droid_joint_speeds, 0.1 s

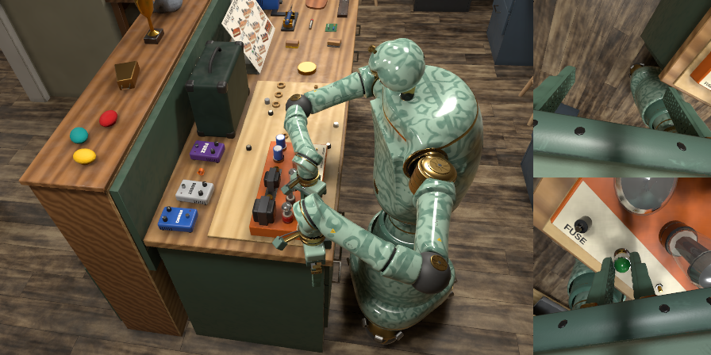R joints 90 -2 -83 93 120 -120 -89, 407 86 898, 0 0 -100, 69 -72 0, 21. L joints 112 74 -81 108 151 -137 87, 440 400 1043, 0 0 -100, 0 -100 0, 110. Torso joints 256. Base. Camera 530 1048 2079, 0 -68 -73, -99 8 -8

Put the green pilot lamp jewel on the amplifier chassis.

[-0.07, -0.02, 0.03, -0.05, -0.03, -0.05, -0.27, 0.91, 0.00, 0.00, 0.00, 0.00, 0.00, 0.00, 0.00, 0.00, 0.000, 0.000, 0.000, 0.00]
